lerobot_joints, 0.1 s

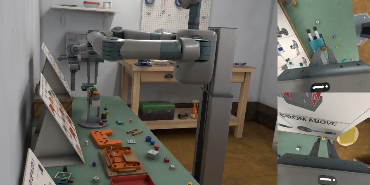R joints 96 28 -116 64 105 -72 21, 756 -266 73, 0 0 -100, 21 -98 0, 30. L joints 88 13 -83 90 88 -97 167, 612 -12 170, 0 0 -100, -100 -2 0, 27. Torso joints 668. Base. Camera 491 1651 503, -9 -97 -22, -100 8 6
{"right_j1.pos": 96.2, "right_j2.pos": 27.8, "right_j3.pos": -115.9, "right_j4.pos": 64.4, "right_j5.pos": 105.3, "right_j6.pos": -71.7, "right_j7.pos": 20.6, "right_grip.pos": 23, "left_j1.pos": 88.0, "left_j2.pos": 13.0, "left_j3.pos": -82.7, "left_j4.pos": 89.6, "left_j5.pos": 87.6, "left_j6.pos": -97.0, "left_j7.pos": 167.3, "left_grip.pos": 21, "t1.pos": 667.8, "forward.pos": 0.0, "left.pos": 0.0, "turn_left.pos": 0.0}

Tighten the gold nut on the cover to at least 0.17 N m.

{"right_j1.pos": 96.2, "right_j2.pos": 27.8, "right_j3.pos": -115.9, "right_j4.pos": 64.4, "right_j5.pos": 105.3, "right_j6.pos": -71.7, "right_j7.pos": 20.6, "right_grip.pos": 23, "left_j1.pos": 88.0, "left_j2.pos": 13.0, "left_j3.pos": -82.7, "left_j4.pos": 89.6, "left_j5.pos": 87.6, "left_j6.pos": -97.0, "left_j7.pos": 165.5, "left_grip.pos": 21, "t1.pos": 667.8, "forward.pos": 0.0, "left.pos": 0.1, "turn_left.pos": 0.0}
